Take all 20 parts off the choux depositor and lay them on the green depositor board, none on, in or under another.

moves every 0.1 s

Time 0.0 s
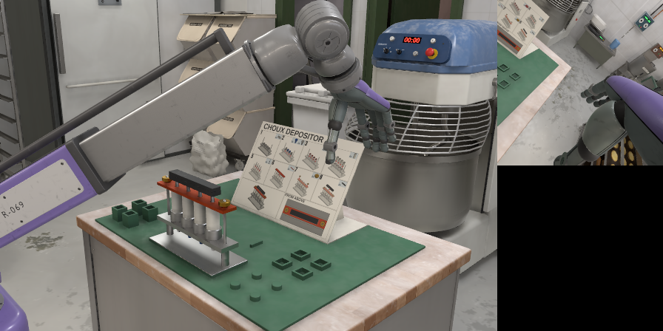C516 R543554461500600500574500567093t515490622i521603619m504605623r487605619l472601598e503516443

R499499500
R499497500
R499490500e500491500
R499481500e500482500
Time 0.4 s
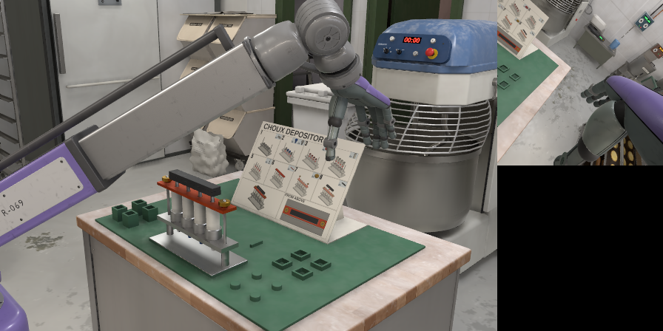C516 R543552461500600500574500567093t515490622i521603619m504605623r487605619l472601598e503515443

R499474500e500475500
R499472500e500473500
R499472500e500473500
R499474500e500475500
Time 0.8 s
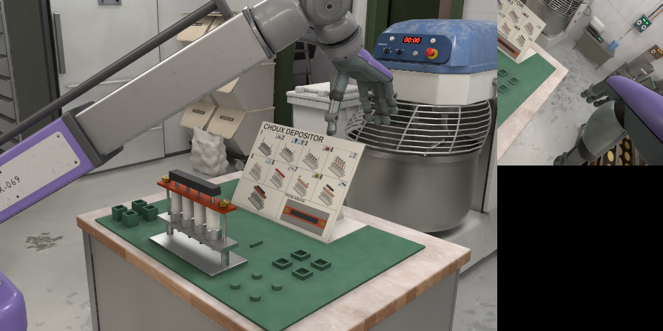C516 R543542461500600500574500567093t515490622i521603619m504605623r487605619l472601598e503505443

R499475500e500476500
R499480500e500480500
R499488500
hold
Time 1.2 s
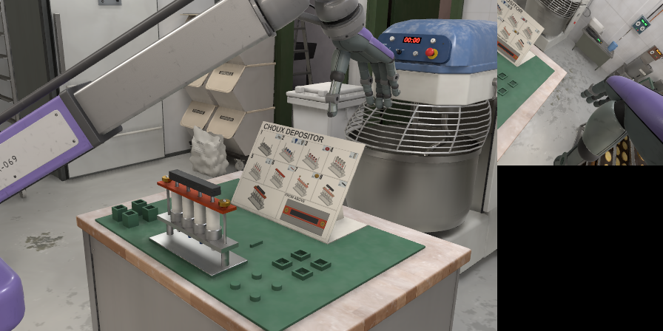C516 R543535461500600500574500567093t515490622i521603619m504605623r487605619l472601598e503497443

hold
Re500499500
hold
hold
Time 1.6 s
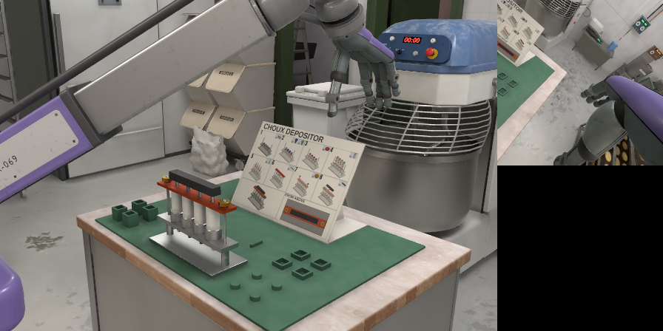C516 R543535461500600500574500567093t515490622i521603619m504605623r487605619l472601598e503497443

hold
R499499501
R498499502 B499498500
R498499504 B499497500
R498499503 B499496500
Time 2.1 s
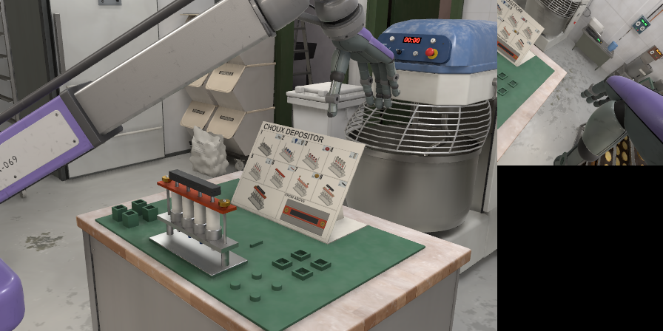C516 R543535461500600500574500567093t515490622i521603619m504605623r487605619l472601598e503497443

R497499505 B498495500
R496499507 B497494500
R496499507 B497493500
R496499509 B497492500
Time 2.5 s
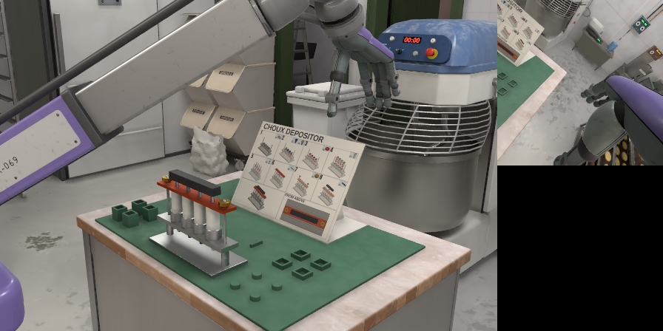C516 R543535461500600500574500567093t515490622i521603619m504605623r487605619l472601598e503497442

R496499510 B497491500
R495499511 B496490500
R495499511 B496489500
R494499512 B495489500
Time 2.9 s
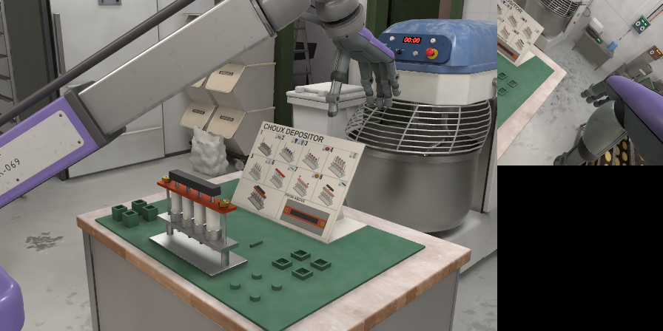C516 R543535461500600500574500567093t515490622i521603619m504605623r487605619l472601598e504497442

R494499513 B495488500
R493499514 B495487500
R494499514 B495487500
R493499515 B495486500
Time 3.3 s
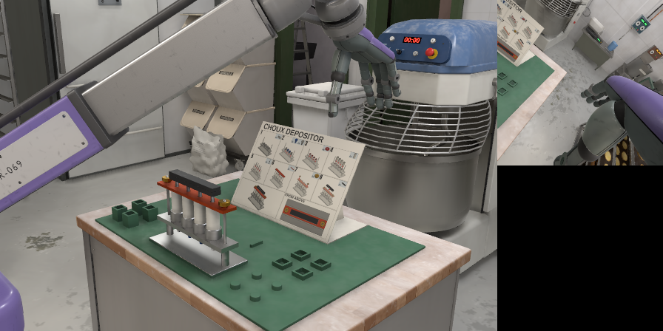C516 R543535461500600500574500567093t515490622i521603619m504605623r487605619l472601598e504497441

R492499516 B494485500
R493499516 B494485500
R492499516 B494485500
R492499517 B494484500
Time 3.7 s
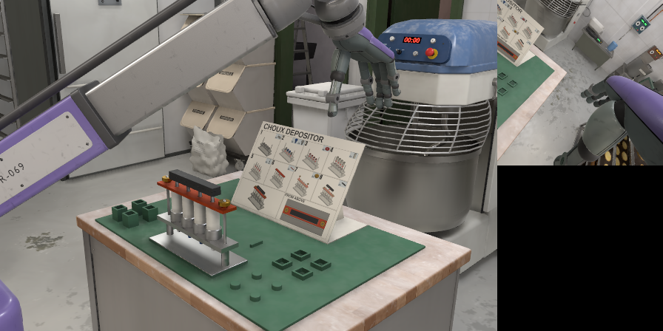C516 R543535461500600500574500567093t515490622i521603619m504605623r487605619l472601598e504497440

R492500518 B494484500
R493499517 B494484500
R493499517 B494484500
R493499517 B493484500
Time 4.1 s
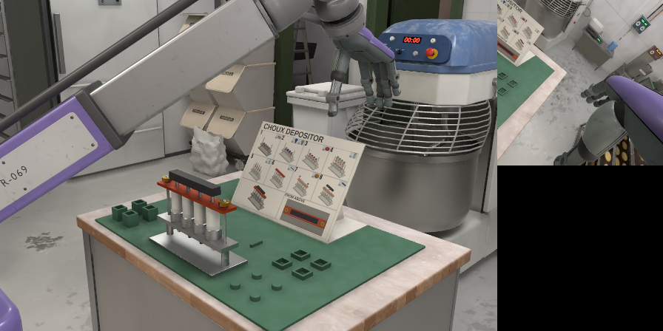C516 R543534461500600500574500567093t515490622i521603619m504605623r487605619l472601598e504497439

R492500517 B493484500
R492499517 B494484500
R493499517 B494484500
R493499516 B494485500
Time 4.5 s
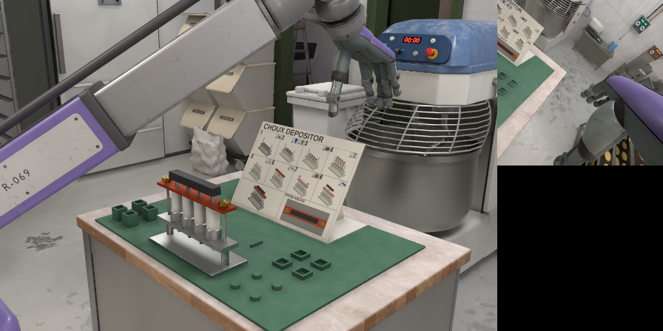C516 R543535461500600500574500567093t515490622i521603619m504605623r487605619l472601598e504498438

R492499516 B494485500
R492499516 B494485499
R494500515 B495486500
R494499514 B495487500
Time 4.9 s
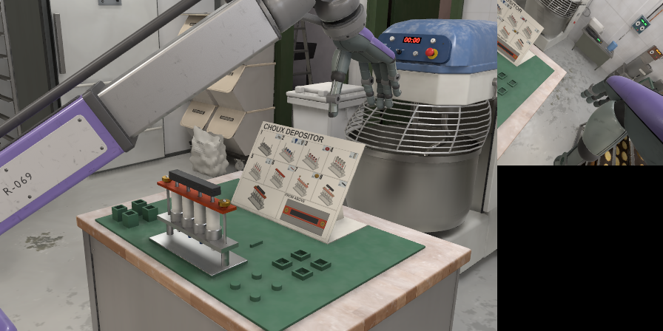C516 R543535461500600500574500567093t515490622i521603619m504605623r487605619l472601598e504498437

R494499514 B495487500
R494499512 B495488500
R494499512 B496489500
R494499512 B496490500
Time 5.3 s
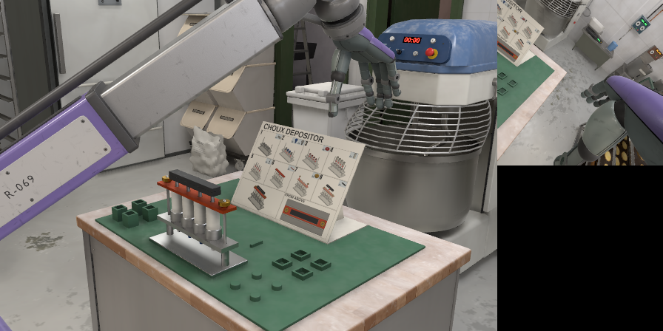C516 R543534461500600500574500567093t515490622i521603619m504605623r487605619l472601598e504498436

R495499510 B496490500
R495499509 B496491500
R496499508 B497492500
R497499507 B498494500
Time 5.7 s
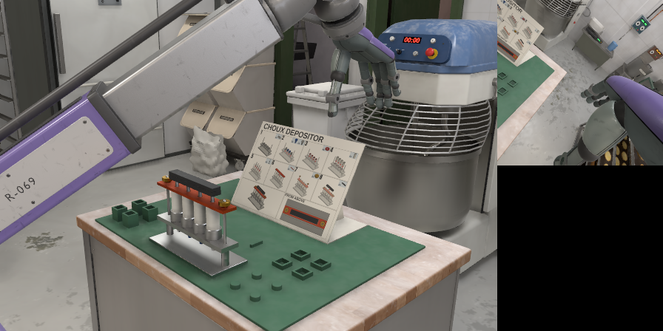C516 R543534461500600500574500567093t515490622i521603619m504605623r487605619l472601598e504498436

R497500506 B498495500
R497500505 B498495500
R497499503 B498496500
R499499502 B499497500
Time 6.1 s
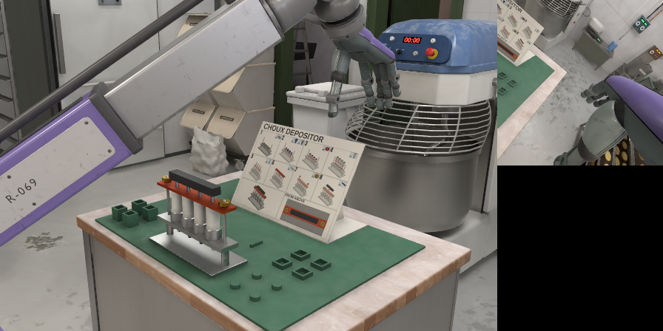C516 R543535460500600500574500567093t515490622i521603619m504605623r487605619l472601598e504498435

hold
R499499501
hold
hold
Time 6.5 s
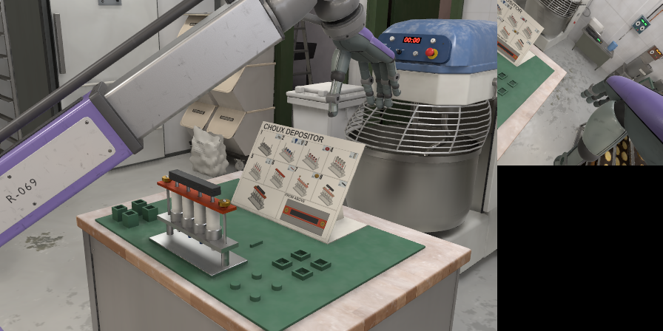C516 R543535461500600500574500567093t515490622i521603619m504605623r487605619l472601598e504498435

hold
R494502506t500501500i500499500m500499500r500499500l500499500
R488506513501500499500t500504500i500496501m500496500r500496500l500497502
R479511524502500497500t500508500i500493502m500492500r500492500l500495503
R472516532503500496500t500510500i500491503m500490500r500490500l500493504
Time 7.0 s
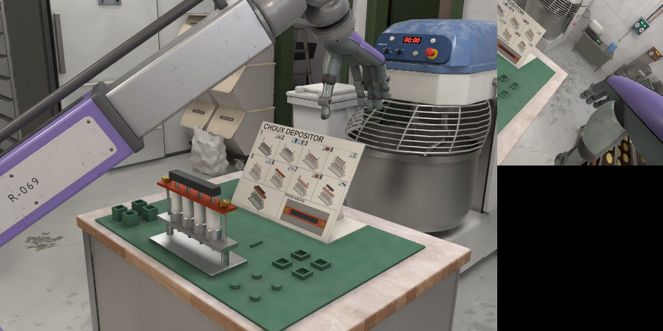C516 R539537466502600501574498567090t515495622i521599620m504601623r488601620l472599600e500501439

R466519538504500496500t500511500m500489500r500490500l500493503
R464520541504500497500t500511500i500494501m500489500r500490500l501493503
R464520541504500497500t500511500i500494501m500489500r500490500l501492503
R464520542504500496500t500509500i500492501m500495500r500491500l500493502
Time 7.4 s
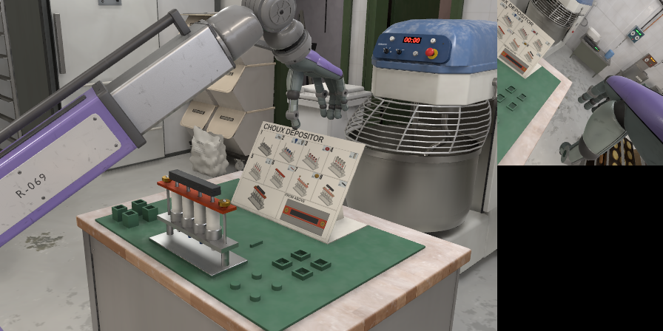C516 R526545482507600506574491566065t515508622i521590622m504587623r488588620l472589604e485510450

R464520542504500496500i500491501m500495500r500496500l500497501
R464520542504500496500t500499500i500494501m500498500r500497500l500497501
R464520541504500496500t501517497i499486500m500492499
R464520542504500496500t500497500i500500499m500498500l500501500
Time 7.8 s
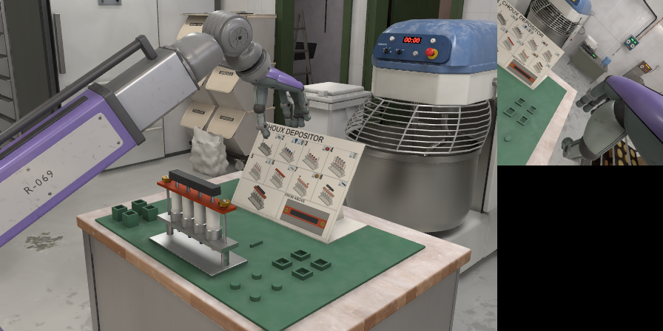C516 R513553499513599510574484566050t515516622i521579624m504581623r488582620l472584606e470520462

R464520542504500496500t500497500l500499500
R465520541505500496500t500498500i500501499m500501500
R464521541505500496500t500499500i500501500m500501500
R465520541504500497500
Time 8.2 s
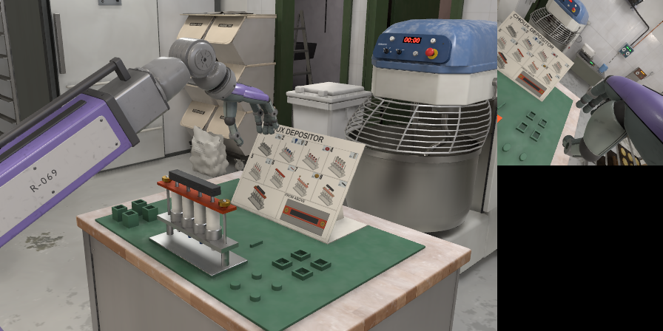C516 R499561517518597516573476564049t515516622i521579623m504580623r488582620l472583606e455531473

R464520541504499497500
R464520541504499496500
R465520541504500496500
R465520541504500496500
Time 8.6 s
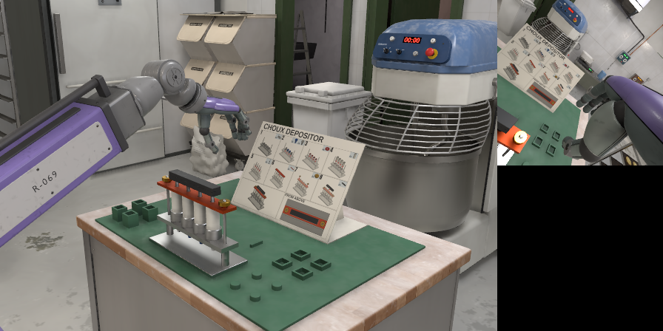C516 R486569534524595520571469563052t515514622i521581623m504581623r488582620l472583606e442540485

R465521541505500496500
R465522540505500496500
R467525540505500496500
R469528539505499495500
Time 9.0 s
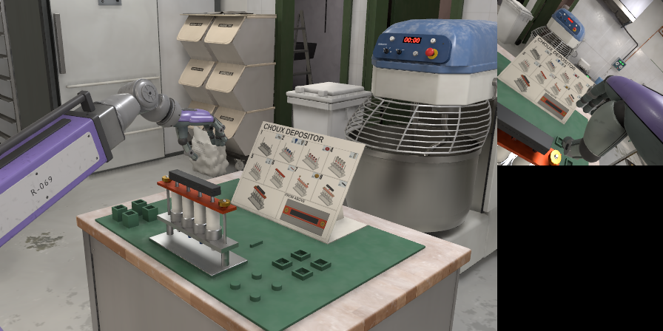C516 R472578551529592525569461561052t515514622i521581623m504581623r488582620l472583606e429550497

R473531536505499495500
R477531532506500494500
R484526524505500495500
R489520516504500497500
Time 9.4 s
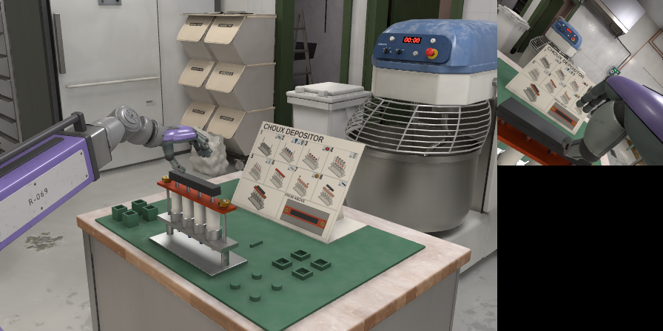C516 R463590565537588531566452558052t515514622i521581623m504581623r488582620l472583606e420564507

R496511506
R498504501501499499500
hold
hold
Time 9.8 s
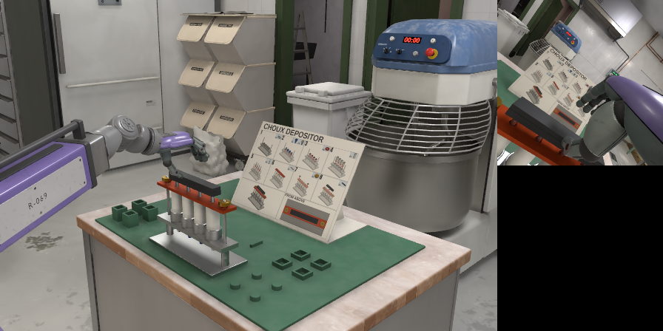C516 R462593567538586533565450558052t515514622i521581623m504581623r488582620l472583606e419567508

R501499499
hold
hold
R501498498
hold
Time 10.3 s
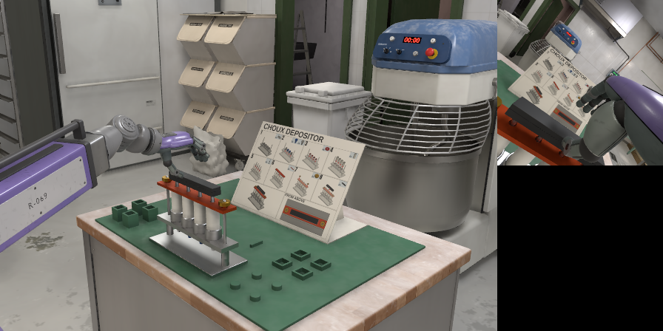C516 R462593567538587533565450558052t515514622i521581623m504581623r488582620l472583606e419567508

R501498498
hold
R501499498
hold
R501500499498501503500
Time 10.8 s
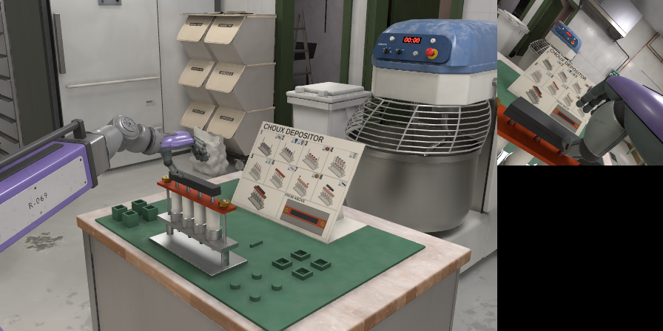C516 R463593566538587533565450558052t515514622i521581623m504581623r488582620l472583606e419567508

R503503501495501507500
R504506503491500511500
R505507504488499513500
R505508504486499515500
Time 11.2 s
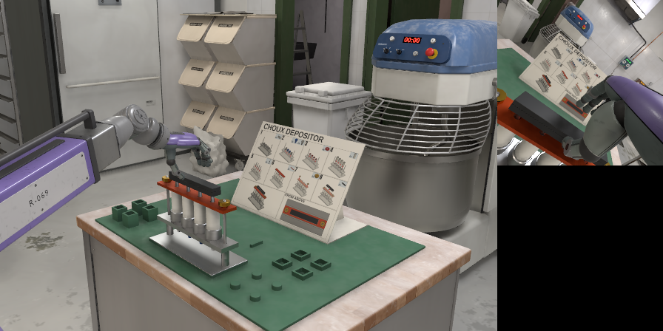C516 R464596568524595521571468563052t515514622i521581623m504581623r488582620l472583606e424562513

R506509504486500516500
R506509504487500515500
R506509504488500514500
R504510502490500511500
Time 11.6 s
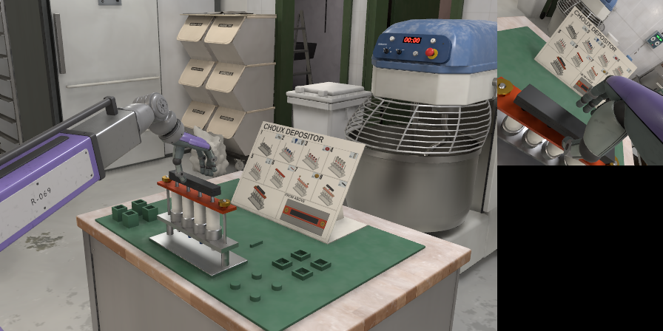C516 R465601569504600504575494566052t515514622i521581623m504581623r488582620l472583606e433557522

R502511501494500507500
R501510499497500503500
hold
hold
